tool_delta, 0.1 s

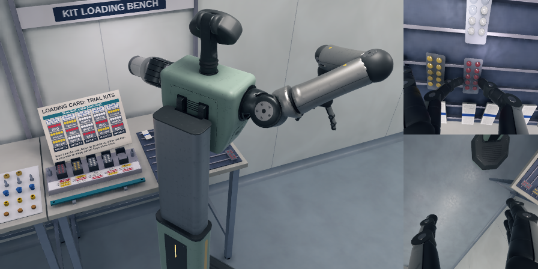R 490 913 1319, 0 100 0, -83 0 56, 126, tips 0 -75 145, 23 74 147, 0 74 147, -23 74 147. L -53 1281 1708, 0 100 0, -93 0 -37, 26, tips 0 23 145, 23 -102 129, 0 -21 146, -23 -103 129. Base. Camera 1312, 1 60 80, 100 -1 0

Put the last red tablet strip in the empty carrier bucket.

R500500500500500500500 L500500500500500500497t500497500i500500500m500503500r500499500 B500500500
